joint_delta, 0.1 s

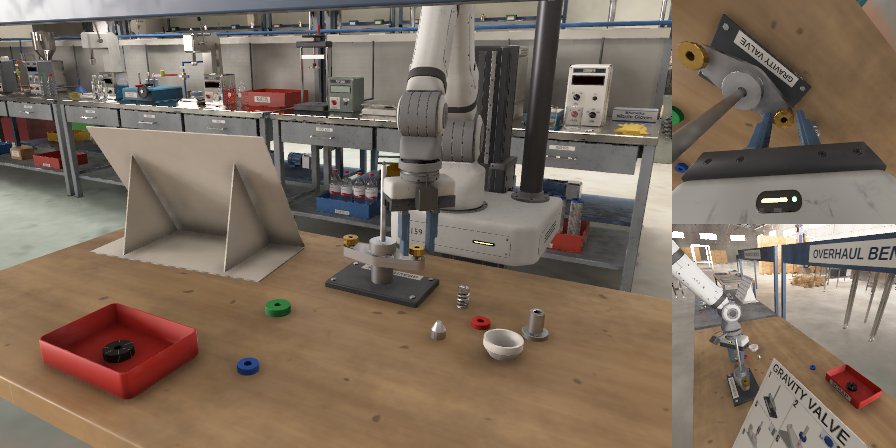R joints -11 17 126 0 37 148, 456 80 89, 0 0 -100, -69 72 0, 35. Torso joints 505. Base. Camera 1275 421 420, -81 -50 -31, -52 85 -1

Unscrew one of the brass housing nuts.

R500500500500500525500 B500500500
